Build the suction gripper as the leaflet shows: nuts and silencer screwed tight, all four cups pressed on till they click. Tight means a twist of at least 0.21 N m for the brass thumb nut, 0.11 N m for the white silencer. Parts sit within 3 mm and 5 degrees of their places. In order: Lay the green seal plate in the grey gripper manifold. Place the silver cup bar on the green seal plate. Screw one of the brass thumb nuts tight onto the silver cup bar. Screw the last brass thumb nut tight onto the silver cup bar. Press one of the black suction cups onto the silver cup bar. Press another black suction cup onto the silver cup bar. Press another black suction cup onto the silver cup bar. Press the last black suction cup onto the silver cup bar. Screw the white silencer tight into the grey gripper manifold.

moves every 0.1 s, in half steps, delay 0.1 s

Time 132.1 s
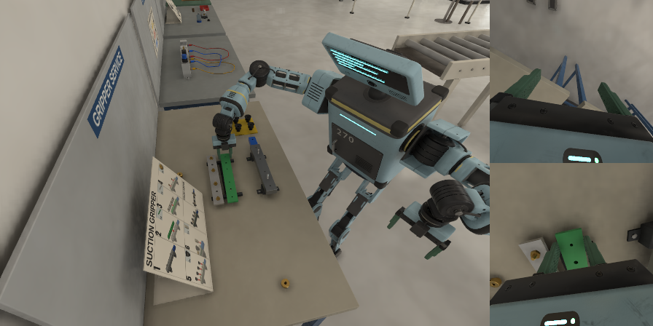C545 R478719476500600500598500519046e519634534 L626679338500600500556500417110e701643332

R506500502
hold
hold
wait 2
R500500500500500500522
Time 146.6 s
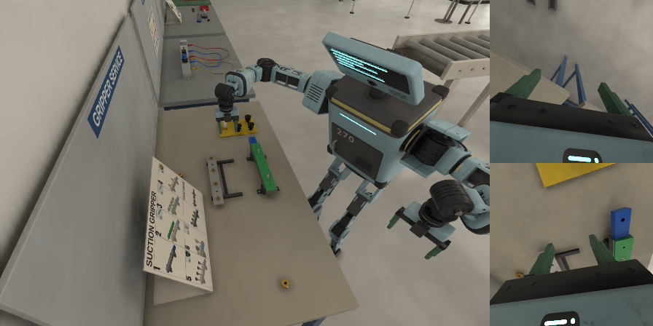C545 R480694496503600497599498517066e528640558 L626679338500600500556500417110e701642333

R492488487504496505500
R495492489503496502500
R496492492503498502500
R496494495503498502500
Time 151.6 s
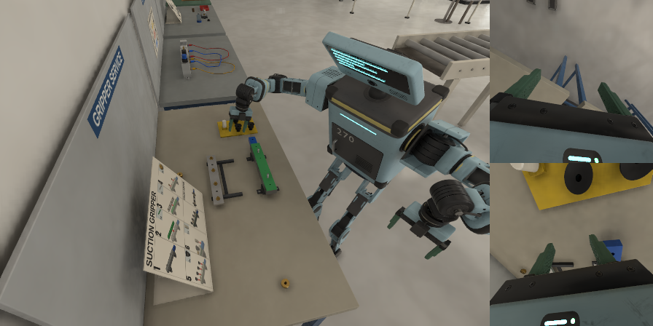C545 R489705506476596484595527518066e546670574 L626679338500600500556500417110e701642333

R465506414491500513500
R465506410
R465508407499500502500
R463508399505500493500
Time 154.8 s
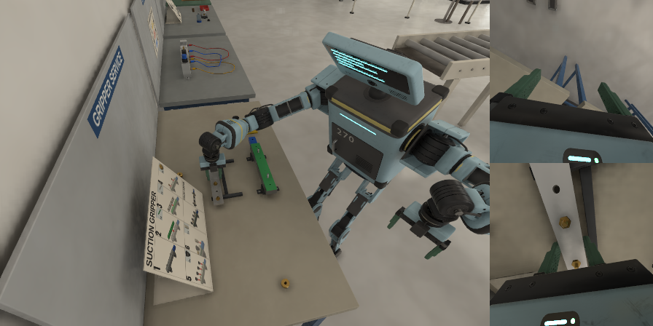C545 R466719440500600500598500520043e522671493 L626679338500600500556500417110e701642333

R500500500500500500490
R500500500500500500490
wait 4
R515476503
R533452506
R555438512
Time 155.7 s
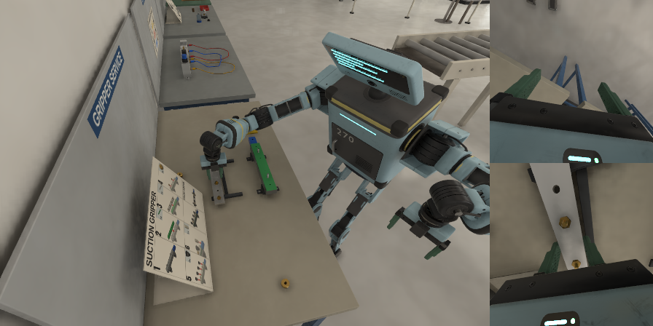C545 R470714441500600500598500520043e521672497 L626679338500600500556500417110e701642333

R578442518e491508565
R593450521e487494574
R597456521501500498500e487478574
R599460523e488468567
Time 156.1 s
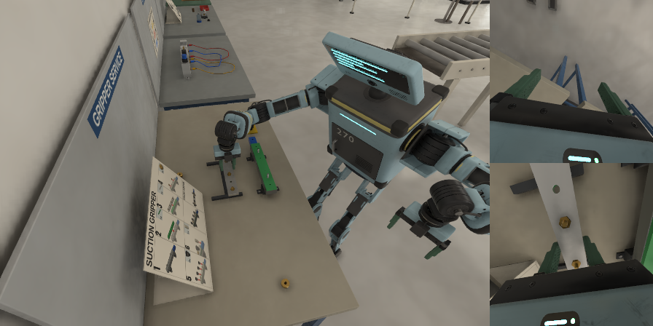C545 R487705445499600500598501520043e519672511 L626679339500600500556500417110e701642333

R597456521e489456558
R600458521e491450552
R600458521e491444545
R600466521e493442539
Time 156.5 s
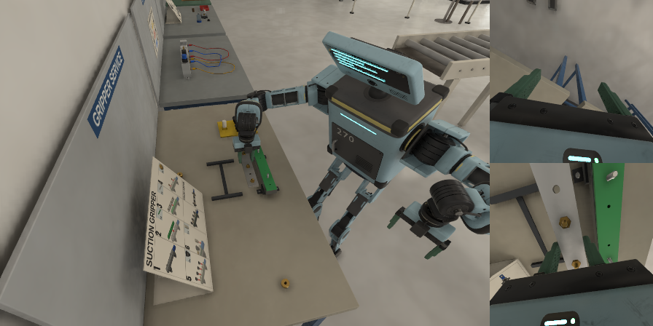C545 R511696449499600500598501520043e517662523 L626679338500600500556500417110e701642333

R593476521e497452529
R566500514e500480517
R534526507e501506508
R513524502
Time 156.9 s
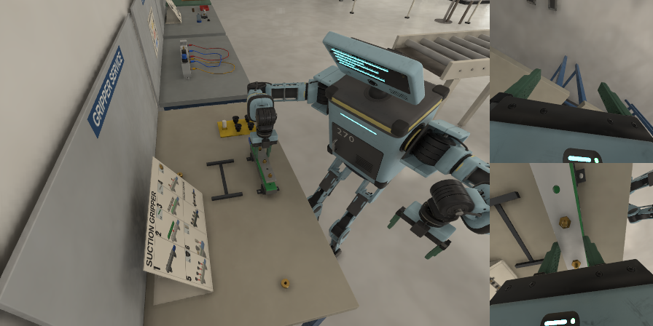C545 R522698452500600500598500520043e517658527 L626679339500600500556500417110e701642333

R503506500
hold
hold
hold
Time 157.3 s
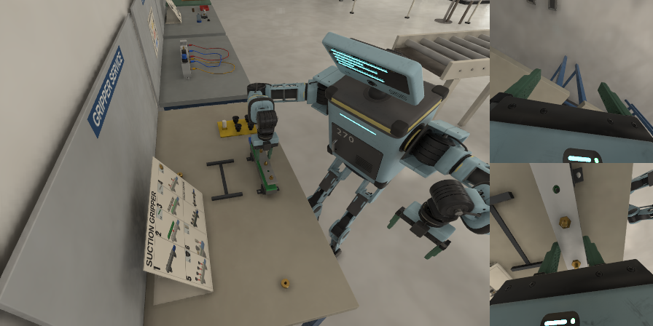C545 R523699452500600500598500520043e517658527 L626679338500600500556500417110e701642333

R500500500
R500502500
R499506502
R497508500
R498508499
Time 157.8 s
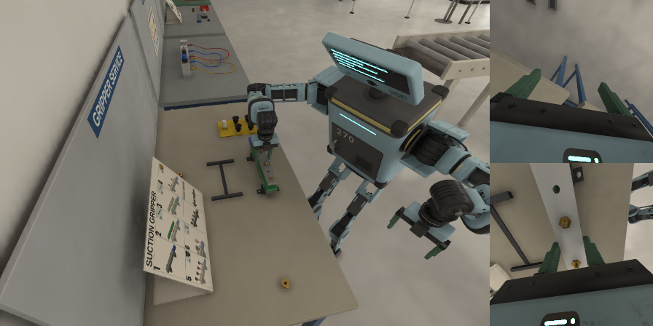C545 R522700452500600500598500520043e517659528 L626679338500600500556500417110e701642333

R501508498
R500510500
R500510500
R500508500
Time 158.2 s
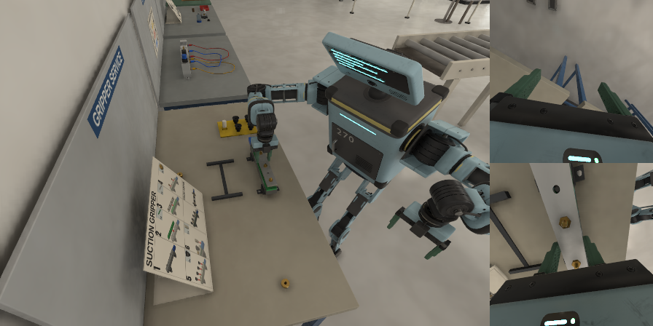C545 R522703452500600500598500520043e517660528 L626679338500600500556500417110e701642333

R500508500
R500510500
R500510500
R500508500
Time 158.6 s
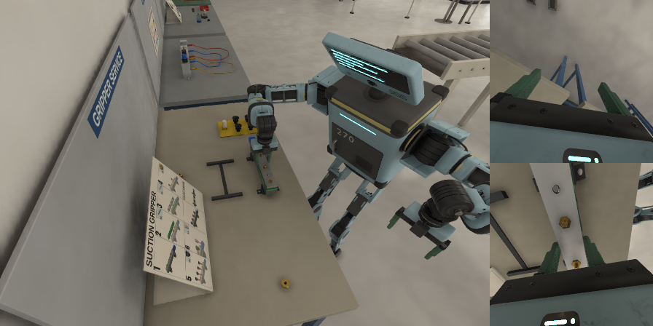C545 R522705452500600500598500520043e518661528 L626679338500600500556500417110e701642333

R500508500
R500508500
R500508500
R500510500
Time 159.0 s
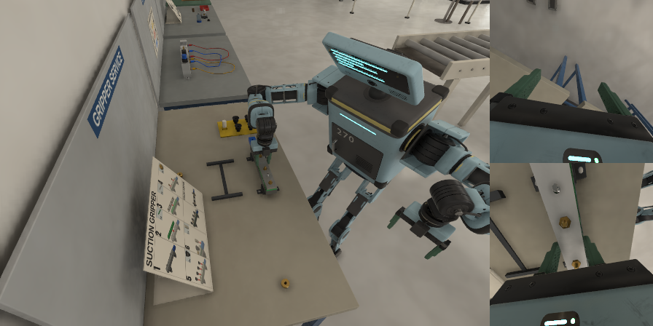C545 R522706452500600500598500520043e518662528 L626679339500600500556500417110e701642333

R500498500
hold
hold
hold
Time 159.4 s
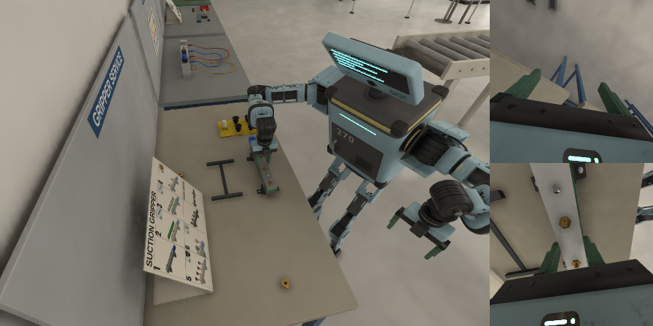C545 R522706452500600500598500520043e518662528 L626679339500600500556500417110e701642333

hold
hold
R500500500500500500515
R500500500500500500512
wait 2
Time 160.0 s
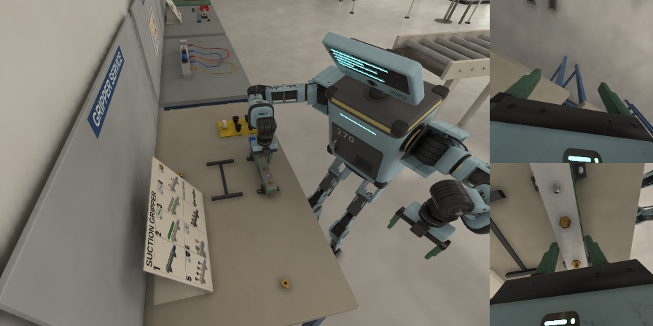C545 R522706452500600500598500520055e518662528 L626679338500600500556500417110e701642333

hold
R500490500
R499476502
R500460500
R500450500
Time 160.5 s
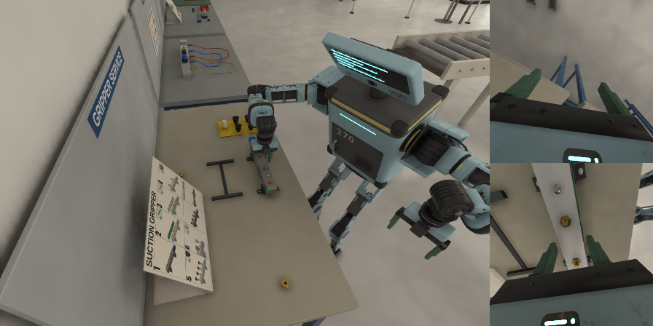C545 R522703452500600500598500520055e517660528 L626679338500600500556500417110e701642333

R503444500
R502442501e495454497
R502460501e497458498
Re498480499
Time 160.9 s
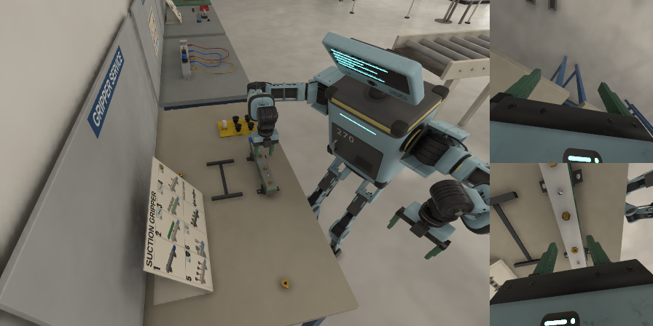C545 R522691452500600500598500520055e517652527 L626679338500600500556500417110e701642333

hold
hold
hold
B508499504
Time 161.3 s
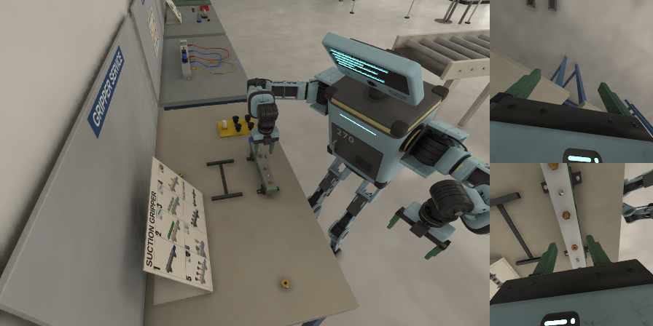C545 R523691452500600500598500520055e516652527 L626679338500600500556500417110e701642333

B522498511
B538498519
B549498525
B555497528
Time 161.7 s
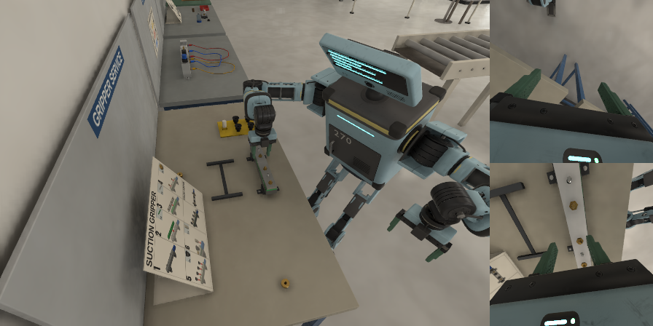C545 R514690442500600500597500524055e502652513 L622679333500600500560500420110e696642328

B553497527
B545497523
B532498517
B516499509
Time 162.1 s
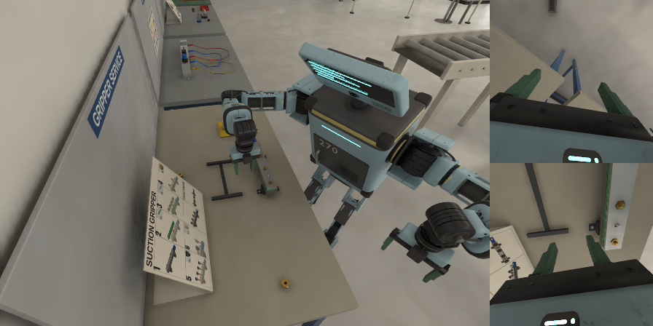C545 R497691420500600500595500531055e482652493 L613679319500600500565500424110e689642322

hold
hold
hold
hold
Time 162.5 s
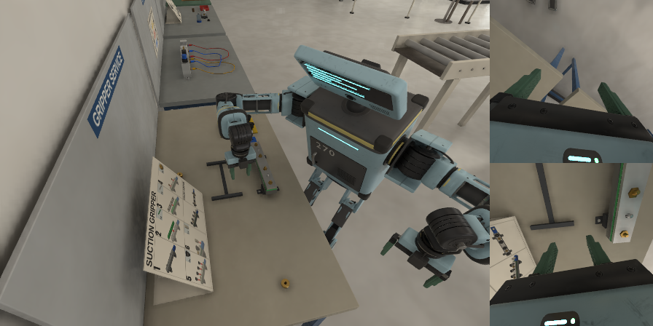C545 R497690419500600500595500532055e481652492 L614679319500600500566500425110e689642322

hold
hold
hold
hold
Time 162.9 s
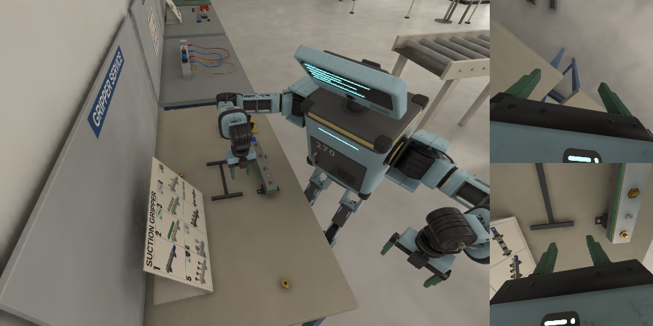C545 R497691418500600500595500532055e481652492 L614679318500600500566500425110e689642322

hold
R476502524500488500496 L469514499500500500460
R449502551500474500500 L433528499500500500460
R423500573500464500500 L404540502500500500460
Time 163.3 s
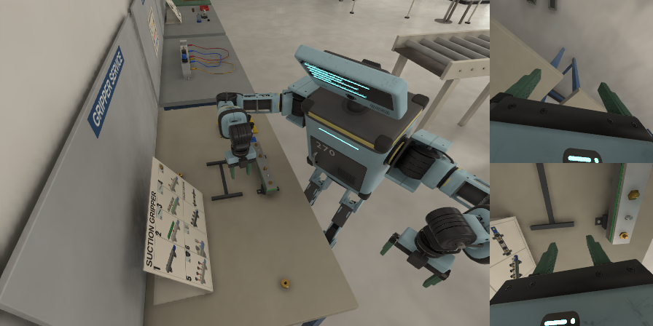C545 R494691421500600500593500538051e482652498 L610681318500600500566500425096e683641319

R410502583500458500500 L387546503500500500463
R400510582500456500500 L380548502
R392518570500454500500 L377548502e380494475
R382528553500452500500 L376550504
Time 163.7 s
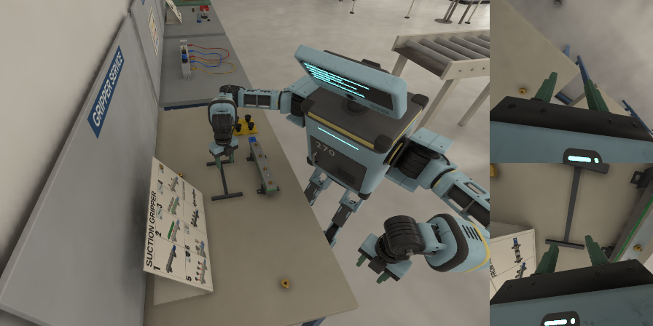C545 R471693440500600500574500567051e485652515 L582692319500600501566500425052e658640312

R379538536501452501500 L378548501
R376548521501454501500 L380552502
R377554508500454500500 L380550502
R381554504499454501500 L383550502
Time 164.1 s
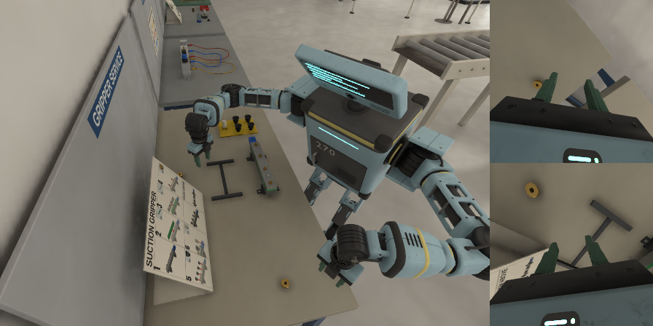C545 R448701446501600500551499586051e484655511 L559701320501600500566500425052e632643312

R390550503500456503500 L388546502e391518528
R408542501500464503500 L407538502
R432532498500474503500 L431530499
R464518498500486503500 L463516499
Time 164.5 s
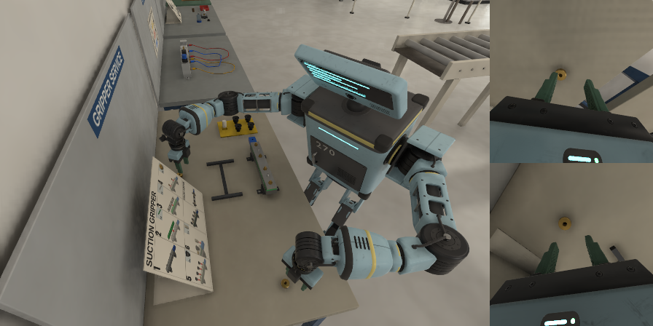C545 R424712447501600500522500598051e482657498 L536711321501600500566500425052e612648319

R490504496500494503500
R500498497
L501500499
hold
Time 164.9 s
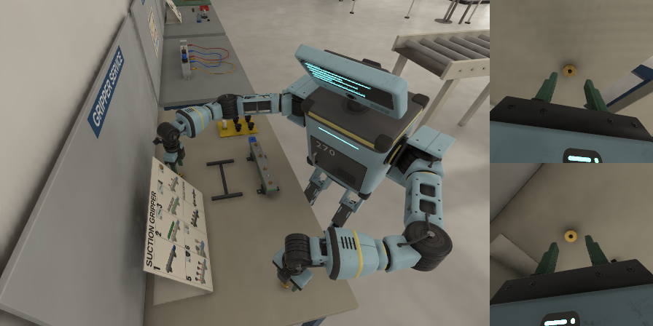C545 R423712447500600500519500598051e482657497 L535712321500600500566500425052e611648319

hold
R499500499
R499500499
R500500497
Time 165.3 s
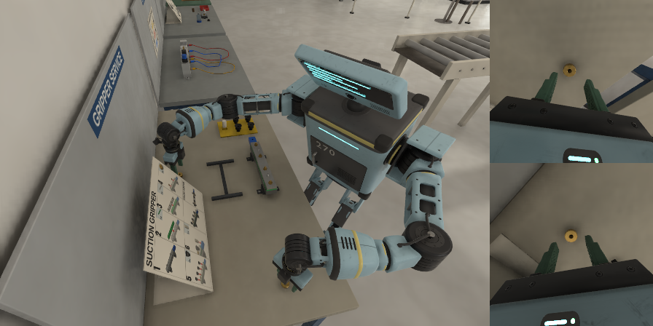C545 R423712447500600500520500598051e482657497 L534712321500600500566500425052e611648319

hold
hold
hold
R500514500 L500512506
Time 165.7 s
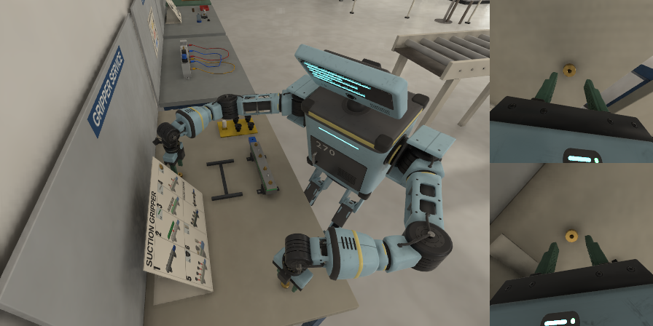C545 R423712447500600500520500598051e482657497 L534712321500600500566500425052e611648319

R499528501 L499528510
R499538501 L499538510
R500538500 L499536504
R501534499 L500534503
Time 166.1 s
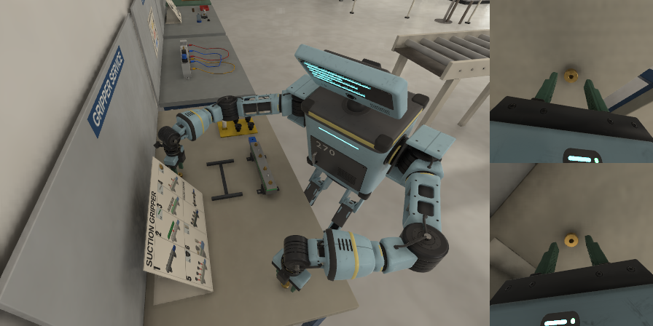C545 R423720447500600500520500598051e482660496 L534720322500600500566500425052e611652320

R501526499 L501526501
R500514500 L501516501
hold
hold
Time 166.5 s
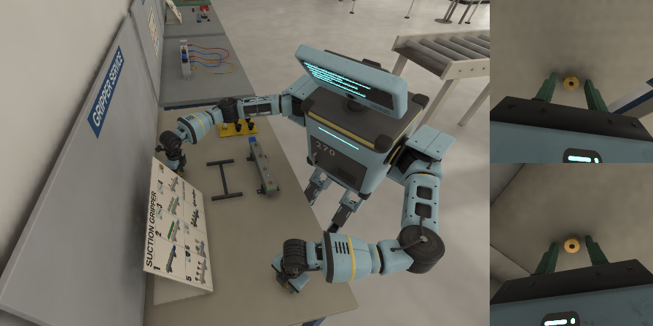C545 R423723447500600500520500598051e483661496 L535722323500600500566500425052e611654320

R500500500500500500460 L500500500500500500460
R500500500500500500460 L499500499500500500460
R500500500500500500460 L499500499500500500460
R500500500500500500470 L500500500500500500468
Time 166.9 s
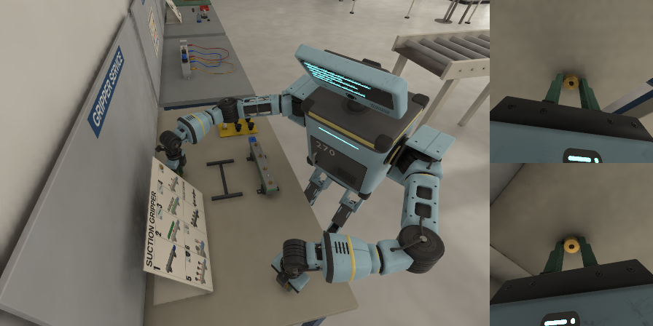C545 R423723447500600500520500598025e483661496 L534722322500600500566500425026e610654320

hold
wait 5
R501500501
hold
hold
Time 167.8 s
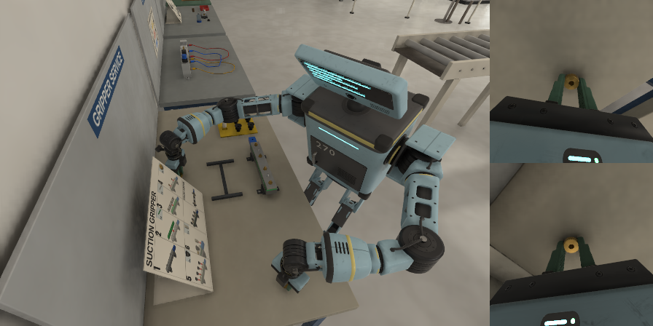C545 R423723447500600500520500598025e483662496 L535722322500600500566500425025e610654320

hold
R500466500 L500466500
R500430500 L500430500e504460496
R499396501 L499396501e503442497
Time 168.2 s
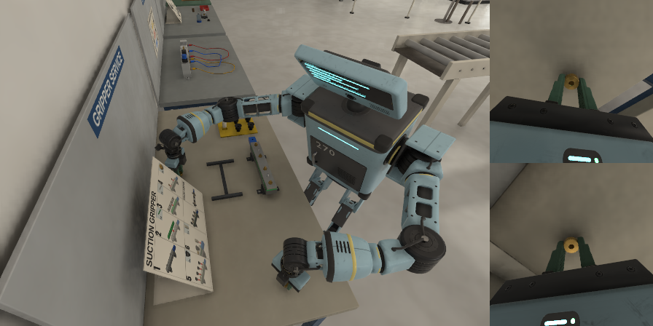C545 R423715447499600500520500598025e482659497 L534715322500600500566500425025e611650320

R500386503 L501388501e504446498
R499388501500500497500e496448496 L500390500e502448504
R500406500 L500408500e499454504
R501444499 L500444500
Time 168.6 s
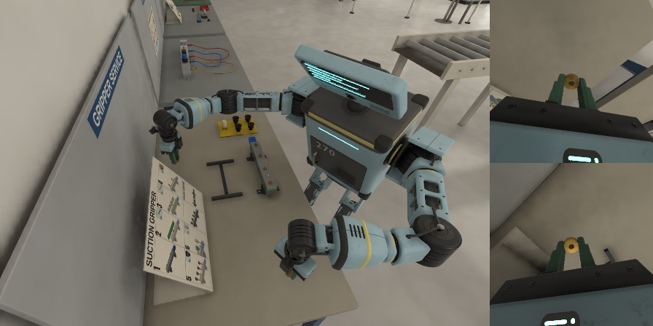C545 R423693447500600500520500598025e481648496 L534693323500600500566500425025e612638320

R500482500
hold
hold
L500498500 B500500499
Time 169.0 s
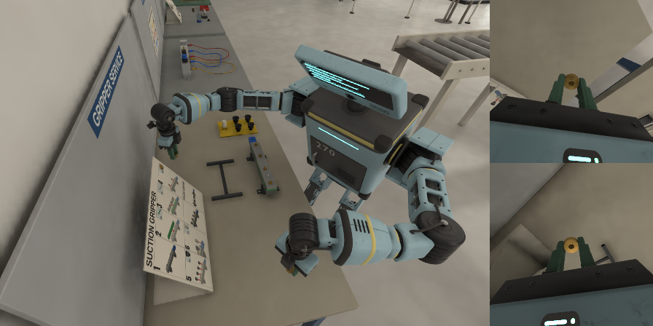C545 R423690447501600500520500598025e481647496 L534691322500600500566500425025e612637320

B499500492
B497501480
B496501465
B495501451
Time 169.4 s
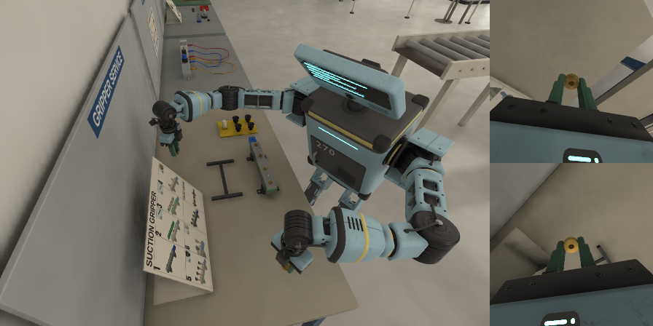C545 R424690458501600500525500597025e485648504 L528690327500600500562500421025e605637321

B493501440
B492502432
R502500501 B492502427
B492502426
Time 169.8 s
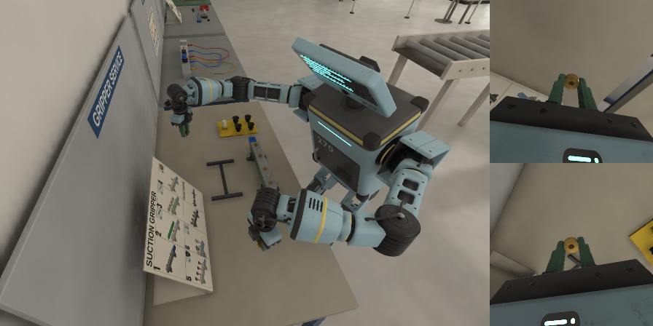C545 R434690503501600500546500589025e501648530 L507690352500600500543500410025e583637327

B492502428
B492502433
B493502442
B495502452
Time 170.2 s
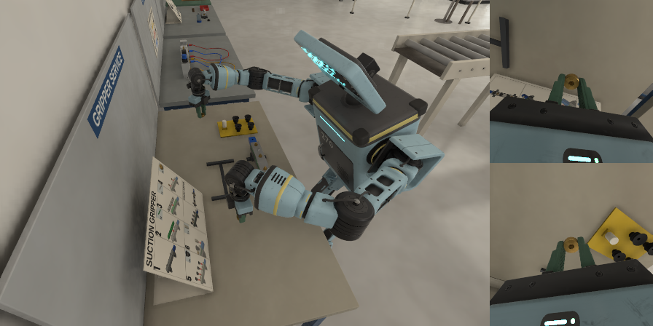C545 R448690535500600499561500580025e522648553 L494690373500600500527500404025e562637337

B496501465
B498500479
hold
hold
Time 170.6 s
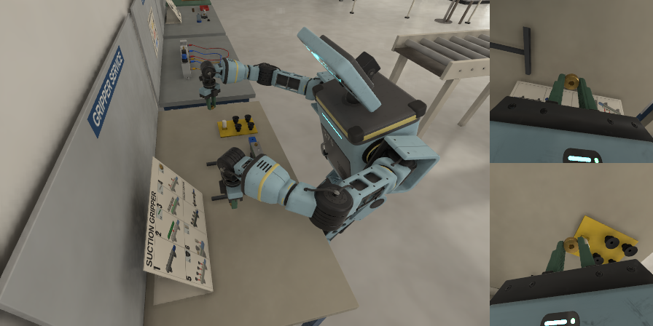C545 R456690547500600499566500575025e531648559 L490690383500600500520500402025e555637342

hold
hold
hold
L521500527500482500500
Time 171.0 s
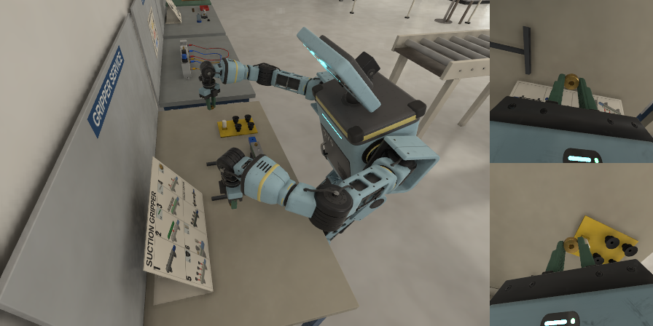C545 R456690546501600500566500575025e530648559 L490690383500600500521500402025e555637342

L542500554500460500500
L558498576500444500500
L567498590500434500500
L571498599500428500500e490482520
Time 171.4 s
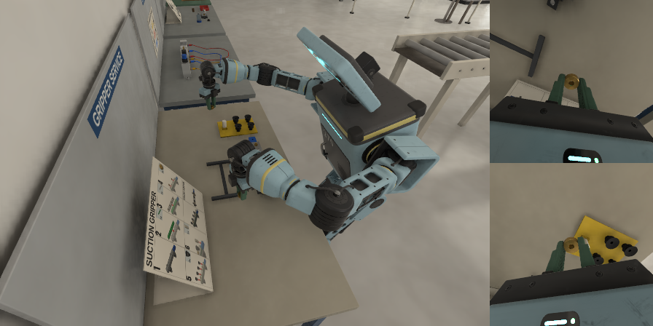C545 R456690546501600500566500575025e530648559 L501690397499600500555500416025e555636342

L573500601500426498500e486478528
L577500600502426498500
L577502598502426500500
L571506591500430500500
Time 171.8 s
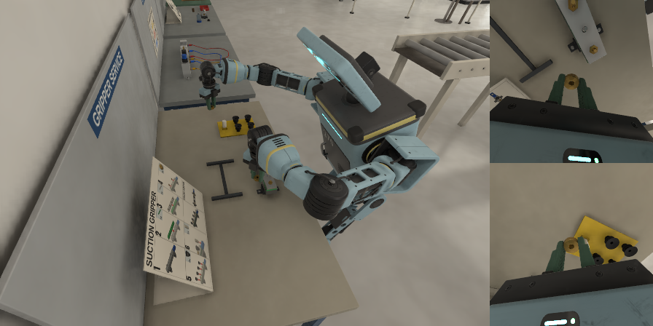C545 R456690546501600500566500575025e530648559 L520691421499600500593501463025e552632349

L563516581500438498500
L540532553500458498500e482504537
L519540527500478500500e490510518
L507528508e495512505
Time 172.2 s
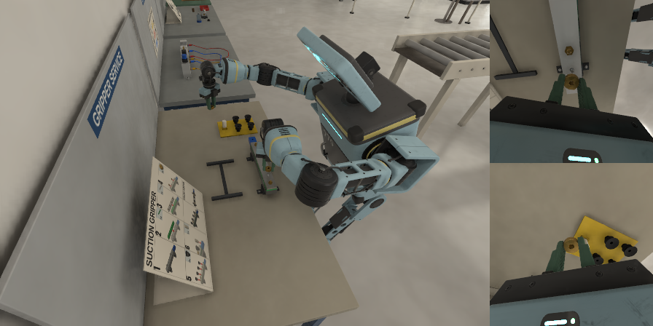C545 R456691547501600500566500575025e530648559 L527696431500600499599500488025e548633357

L502510500502498500500e500502498
Le500502498
hold
hold
